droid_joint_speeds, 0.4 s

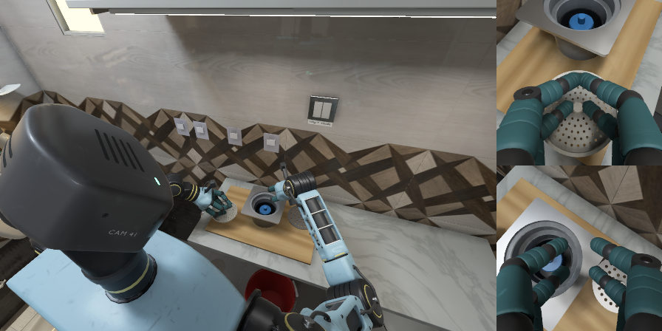R joints 41 23 -42 98 -137 75 -86, 571 -42 1006, 44 41 -80, 67 -74 0, 22, tips 19 -19 131, 19 19 131, -19 19 131, -19 -19 131. L joints 20 63 -43 120 70 -40 73, 459 137 957, 40 -61 -68, -84 -55 0, 0, tips 18 6 130, 19 -5 130, -19 -14 131, -19 11 131. Torso joints 780. Base. Camera 8 -220 1660, 66 36 -66, 44 -89 -5

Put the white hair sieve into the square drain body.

[-0.42, 0.31, 0.25, -0.20, 0.39, -0.81, -0.65, 0.80, 0.000, 0.000, 0.000, 0.000, 0.000, 0.000, 0.000, 0.000, 0.000, 0.000, 0.000, 0.000, 0.46, -0.53, -0.08, -0.15, -0.24, -0.48, 0.32, 1.00, 0.000, 0.000, 0.000, 0.000, 0.000, 0.000, 0.000, 0.000, 0.000, 0.000, 0.000, 0.000, 0.001, 0.000, 0.000, 0.000]
